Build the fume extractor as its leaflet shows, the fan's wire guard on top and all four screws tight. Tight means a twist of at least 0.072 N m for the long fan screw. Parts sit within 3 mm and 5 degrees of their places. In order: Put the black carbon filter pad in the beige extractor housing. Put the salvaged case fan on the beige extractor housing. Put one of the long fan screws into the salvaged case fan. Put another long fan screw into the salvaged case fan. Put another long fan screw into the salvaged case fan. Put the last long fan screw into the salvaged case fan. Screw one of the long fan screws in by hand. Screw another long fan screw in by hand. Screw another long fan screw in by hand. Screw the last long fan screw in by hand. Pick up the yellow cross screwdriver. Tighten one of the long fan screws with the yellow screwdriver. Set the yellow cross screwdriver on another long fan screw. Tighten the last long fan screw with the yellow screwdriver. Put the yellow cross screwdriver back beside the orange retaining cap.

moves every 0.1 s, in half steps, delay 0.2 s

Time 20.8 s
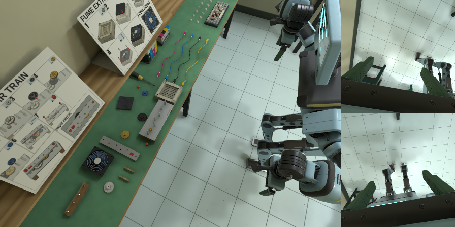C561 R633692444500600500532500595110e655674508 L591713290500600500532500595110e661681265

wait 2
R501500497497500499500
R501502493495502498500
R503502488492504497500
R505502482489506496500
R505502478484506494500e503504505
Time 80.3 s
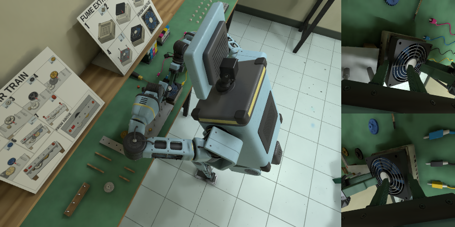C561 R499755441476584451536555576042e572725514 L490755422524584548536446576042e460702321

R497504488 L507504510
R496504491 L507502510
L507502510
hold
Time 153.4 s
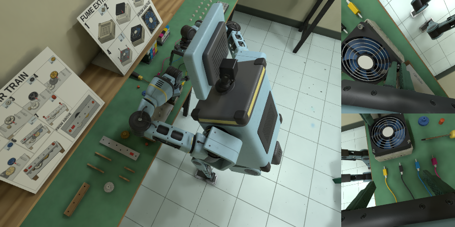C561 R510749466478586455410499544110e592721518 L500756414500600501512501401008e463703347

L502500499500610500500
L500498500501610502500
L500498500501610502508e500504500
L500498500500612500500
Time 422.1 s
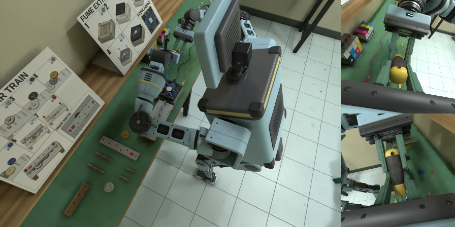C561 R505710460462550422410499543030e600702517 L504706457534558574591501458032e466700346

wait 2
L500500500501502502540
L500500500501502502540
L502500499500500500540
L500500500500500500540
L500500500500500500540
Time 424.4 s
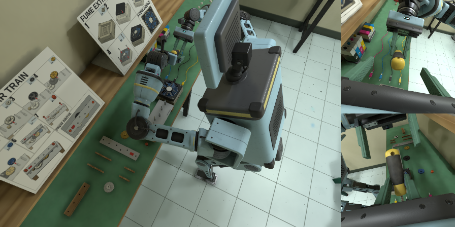C561 R505710460462550422410499543030e600702517 L500700449534558574591502458109e464698338

L488488426497502499500
L491492418496502500500
L492496415
L491498413496500502500
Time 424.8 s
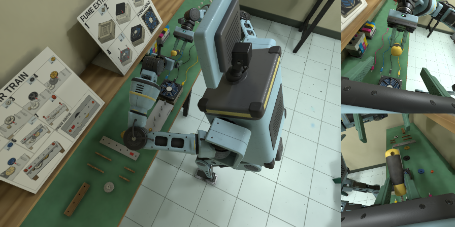C561 R505710460462550422410499543030e600701517 L496695434534558574590501457109e462696326

L490498411496502502500
L493498421
L494498438497502499500e510498444
L497500462
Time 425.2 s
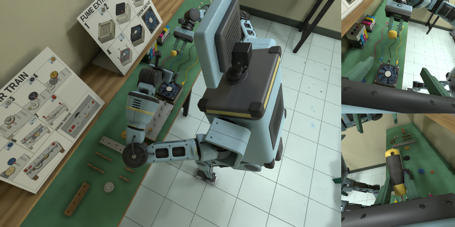C561 R505710460462550422410499543030e600702517 L494694415534560572590501457109e463698309

hold
hold
hold
hold
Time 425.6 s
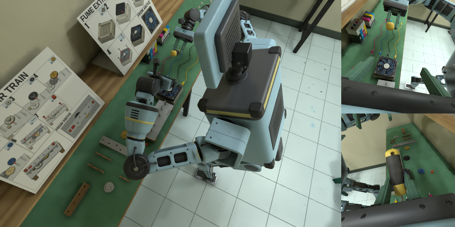C561 R505710460462550422410499543030e600702517 L494694406534561571590501456109e465698300

R500502500 L500502500
R500512500e495530498 L500510500e496526511
R500528500499500498500e487566495 L498526501e494560523
R499544498e484592494 L498544501499500498500e494584529
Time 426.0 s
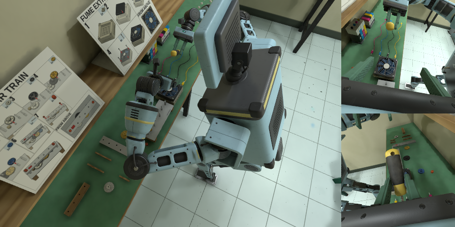C561 R505711460462550422410499543030e600702517 L494694406535561571590500456109e465698300

R499550498e485596492 L498552501e495586527
R500554500e485594492 L500554500e497582521
R500550500e487588491 L502550499e496574520
R500544500e484582490 L500546500e496566520
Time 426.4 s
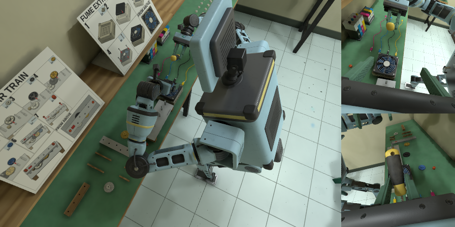C561 R505721460462550422410500543030e597719515 L493704406535561571590499456109e463714305

R500540500e484576490 L500542500e495560518
R500536500e482574491 L500536500e495554518
R500528500e478570491 L502528499e494548521
R500512500501500502500e480552490 L503514501501500502500e496532520
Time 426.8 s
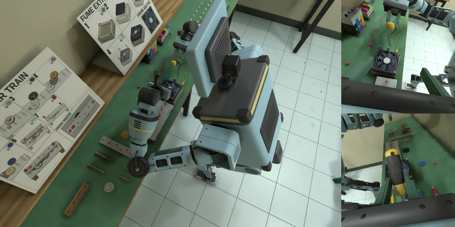C561 R505731460462550422410500543030e594737513 L493714406535561571590500456109e463729309

Re488524493 Le499512512
hold
hold
hold
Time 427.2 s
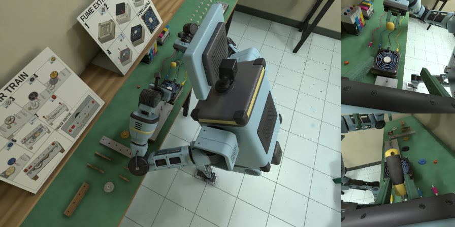C561 R505733460462550422410499543030e590747512 L493716407534561571590501456109e462736312

R496508502503506496500
R493514508506514495500
R486522513510520493500
R483530520513526489500
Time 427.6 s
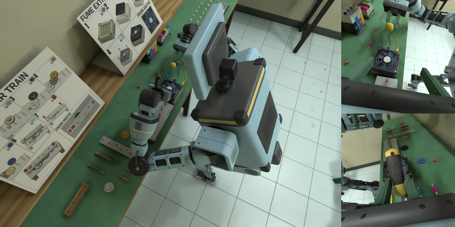C561 R505734461460551424411500546030e591747512 L493717407534561571590501456109e462736312

R479532521514530489500
R479532521514530489500
R479530521514530489500
R478530519514530489500
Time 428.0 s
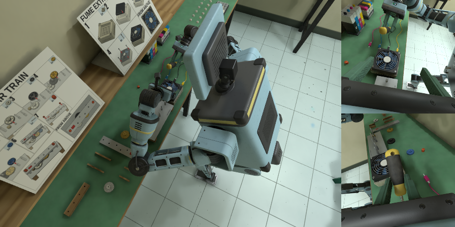C561 R501740465451561438422501562030e593745513 L493717406534561571590500456109e462736312

R477532518513530489500
R474530515512530488500
R469530513509530487500
R466528512508532485500
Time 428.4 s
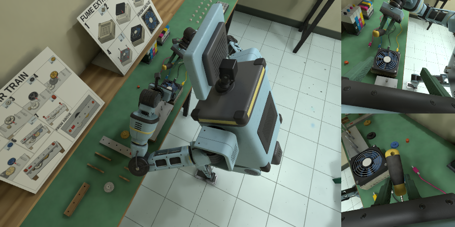C561 R496747469445571456438500578030e592743513 L493717406534561571590500456109e462736312

R467528514506532486500
R470526512507530488500
R481516507505518493500
hold
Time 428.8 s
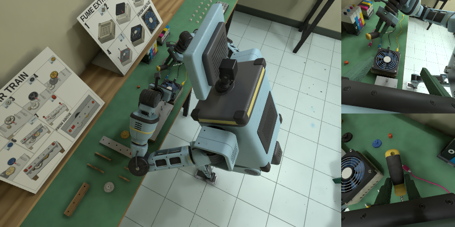C561 R489753472445579473457501590030e584744512 L493717406534561571590500456109e462736312

hold
hold
R500500500e504488505
Re511470513
Re512460516
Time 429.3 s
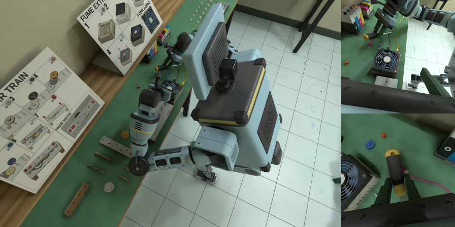C561 R487754472445580477462500593030e581745511 L494717406534561571590501456109e462736312

Re512458516
Re511458514
Re511458513
Re509464509
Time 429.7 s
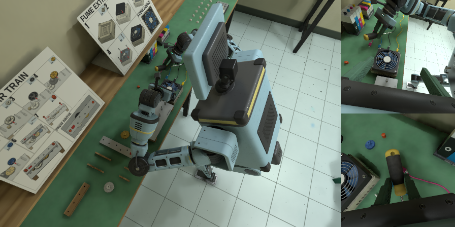C561 R487754472445580478462500593030e583737514 L493717406534561571590500456109e462736312

Re505474506
hold
hold
hold
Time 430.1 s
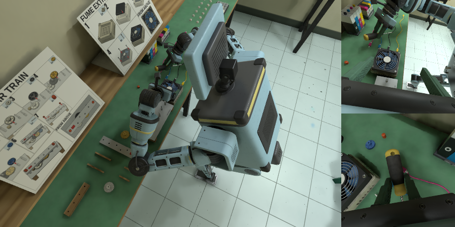C561 R487754472445580477462500593030e585730516 L493717406534561571590501456109e462736312

hold
R484510503502514495500
R465520510504526489500
R452522510504532489500 L499500498
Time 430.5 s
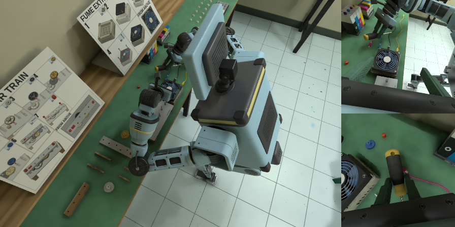C561 R487754472445580477462500593030e585729516 L493717406534561571590500456109e462736312

R445520511503534492500
R443516510501534493500
R441512511501534493500
R441512507502534495500
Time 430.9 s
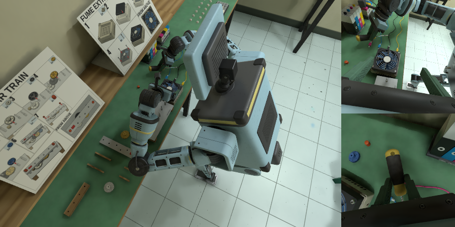C561 R476759475448585492486501599030e573731513 L494717406534561571590500456109e462736312

R444512503500532496500
R446508500501530497500e443494470
R449506496501528497500
R451504491499526498500
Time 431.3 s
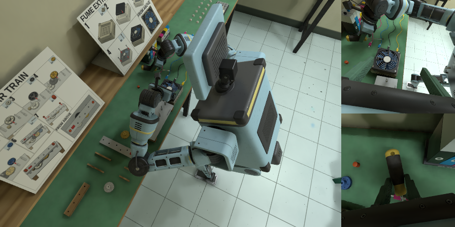C561 R465762476451587503508501600030e559733507 L493717406534561571590500456109e462736312

R453506490499526498500
R455504486500526500500
R460504482500524500500
R466502476500522500500
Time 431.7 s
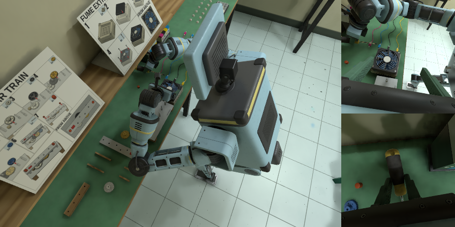C561 R454763474454588513528501596030e547731500 L494717406534561571590500456109e462736312

R470504475500522500500
R472506476501520502500
R478508477501516502500
R483512484500510500500
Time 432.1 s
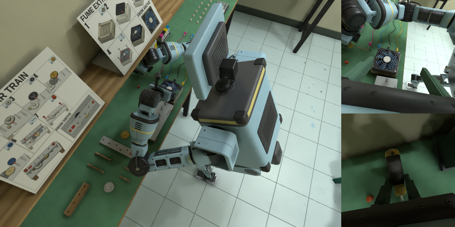C561 R446764469458588521546501589030e538731492 L494717406534561571590500456109e462736312

R488516490500506500500
R494516496
R497512499
hold
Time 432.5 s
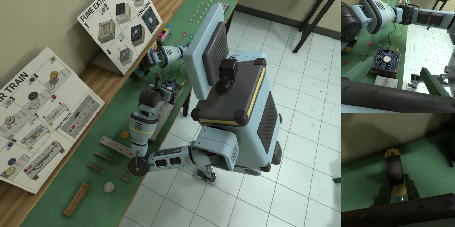C561 R442767466459588525552500585030e533732486 L494717406534561571590500456109e462736312

R500502500
hold
hold
R500504500
R500508500
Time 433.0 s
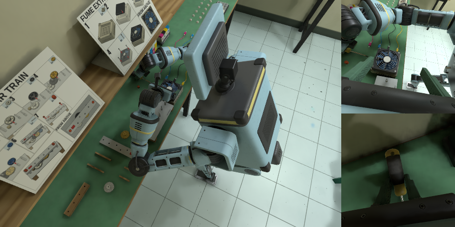C561 R442768466459588525552500585030e533733486 L494717406534561571590500456109e462736312

R500508500
R500508500
R500506500
R500504500
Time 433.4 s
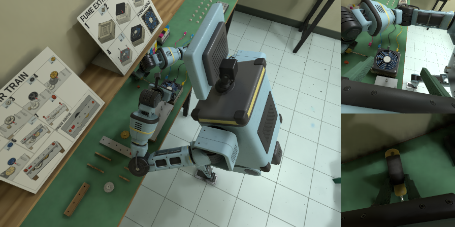C561 R442770466459588525552500585030e534734486 L494717406534561571590500456109e462736312

hold
hold
R500504500500500500514
hold
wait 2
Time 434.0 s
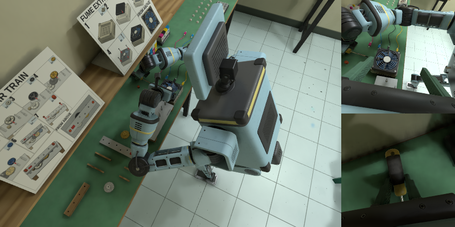C561 R442770466459588525552500585038e534734486 L494717406534561571590500456109e462736312

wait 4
R504494498500500500540
R507488496500500500540e501488506
R509480496500500500540
R513476494500500500540
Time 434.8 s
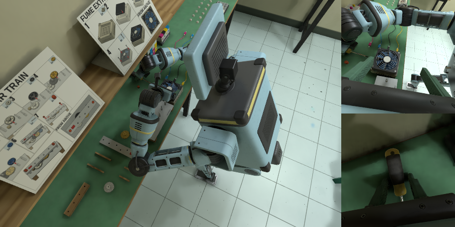C561 R442770466459588525552500585052e534734486 L494717406534561571590500456109e462736312

R518474491500500500529
R522474491500498500500
R530478492500496500500
R538480491500494500500
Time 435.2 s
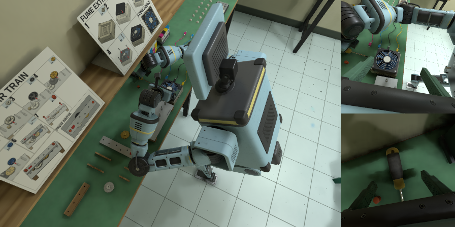C561 R445766465459588525552500585103e534731488 L494717406534561571590500456109e462736312

R547482491500492500500
R554482492501490502500
R559480498501486502500
R562478503501482502500e545492542
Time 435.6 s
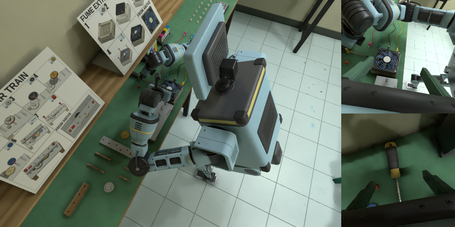C561 R453761463457587523548501588110e539731492 L494717406534561571590500456109e462736312

R565474510502480504500
R567472514502480504500
R571472517501478502500
R571470519502476504500
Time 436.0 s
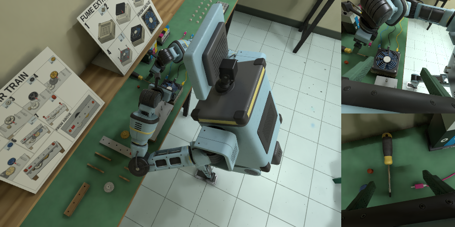C561 R466756463452586519537501593110e549730501 L493717406535561571590500456109e462736312

R570468521502476504500
R570466526500474504500
R569464531500470504500
R569462536501468506500
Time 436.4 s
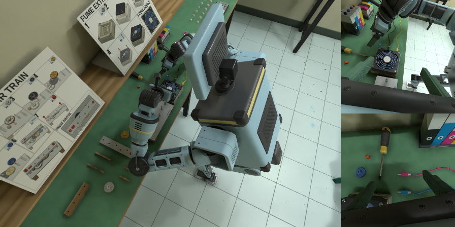C561 R480750466448584512523500597110e564729510 L493717406534561571590500456109e462736312

R568458538499468507500e615470526
R568458538499468507500
R568456538499468507500
R567460536499468507500
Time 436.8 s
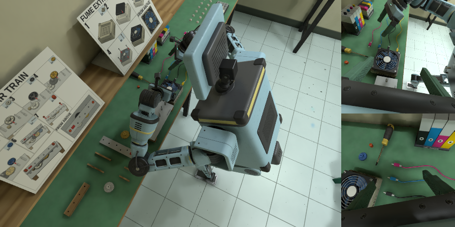C561 R495742473443582501501500600110e586724517 L494717406534561571590500456109e462736312

R552466530500474504500
R537476522500482504500
R519488511499490503500
hold
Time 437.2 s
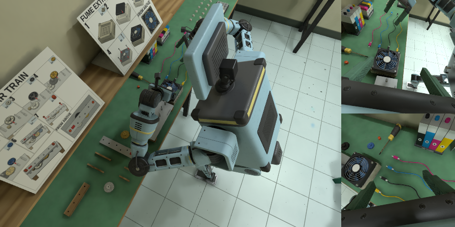C561 R510733482440579486476500597110e609718518 L494717406534561571590501456109e462736312

hold
R500500500
hold
hold
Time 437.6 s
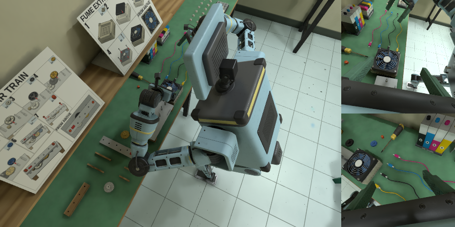C561 R513731483440578482472500596110e613717517 L494717406534561571590500456109e462736312

hold
hold
hold
hold
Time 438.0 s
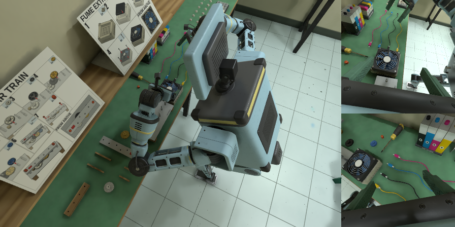C561 R513731483440578483472500596110e613717517 L494717406534561571590500456109e462736312

hold
hold
hold
hold
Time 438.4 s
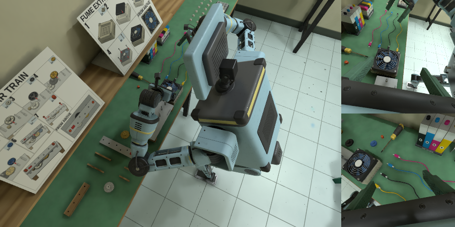C561 R513731483440578483472500596110e613717517 L494717406534561571590500456109e462736312

done
